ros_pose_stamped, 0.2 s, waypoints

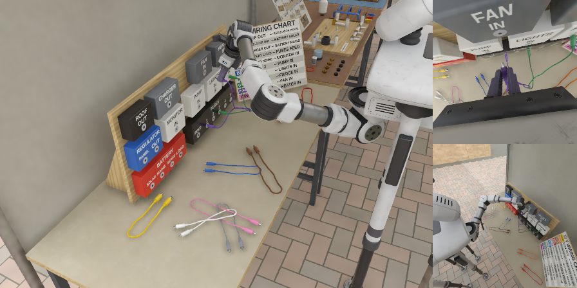R 806 -63 310, 39 2 -92, 4 -100 0, 12. Base. Camera 145 1166 1051, 39 -69 -61, -88 -46 -4
pose: {position: {x: 0.8056, y: -0.0630, z: 0.3099}, orientation: {x: -0.979, y: -0.021, z: -0.201, w: 0.005}}
gripper: {position: 0.0124}
base: {forward: 0.0000, left: 0.0000, turn_left: 0.000}

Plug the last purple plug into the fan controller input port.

pose: {position: {x: 0.8113, y: -0.0652, z: 0.3186}, orientation: {x: -0.980, y: -0.008, z: -0.201, w: 0.002}}
gripper: {position: 0.0001}
base: {forward: -0.0001, left: -0.0003, turn_left: 0.000}
